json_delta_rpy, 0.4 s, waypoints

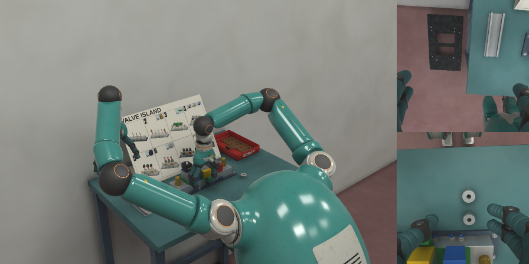R 394 38 93, 0 0 -100, -2 100 0, 63, tips 0 -41 146, 12 39 146, -12 39 147. L 470 346 262, 0 0 -100, 0 -100 0, 126, tips 0 75 145, 12 -74 147, -12 -74 147. Base. Camera -750 920 1007, 72 -54 -44, -61 -79 -3

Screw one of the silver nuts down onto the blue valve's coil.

{"right": {"position": {"x": -10.5, "y": 10.4, "z": -39.7}, "rotation": {"roll": 0.4, "pitch": 0.2, "yaw": -0.9}, "thumb": {"thumb_x": 0.0, "thumb_y": -0.5, "thumb_z": 0.0}, "index": {"index_x": 0.0, "index_y": 0.3, "index_z": 0.0}, "middle": {"middle_x": 0.0, "middle_y": 0.3, "middle_z": 0.0}}, "left": {"position": {"x": 0.3, "y": 0.0, "z": -0.5}}, "base": {"forward": 0.1, "left": 0.0, "turn_left": 0.0}}
